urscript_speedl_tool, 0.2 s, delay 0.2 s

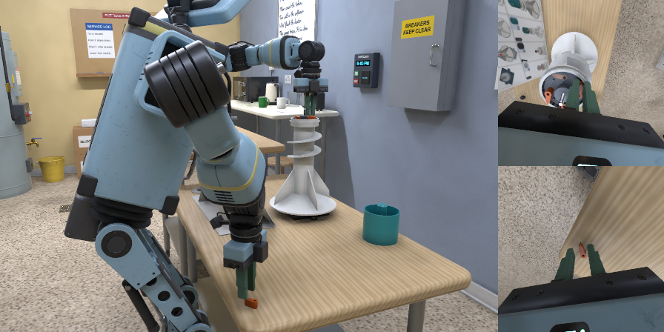R -9 454 741, 0 100 0, 46 0 89, 25. L 212 141 1346, 0 100 0, 98 0 18, 8. Base. Camera 494, 0 24 97, 100 1 0

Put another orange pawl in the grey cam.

speedl(in_tool([0.000, 0.000, 0.000, 0.00, 0.00, 0.00]), a=5) # right
rq_move(197) # right
speedl(in_tool([0.000, 0.000, 0.000, 0.00, 0.00, 0.00]), a=5) # left
rq_move(202) # left
set_base([0.000, 0.000, 0.00])
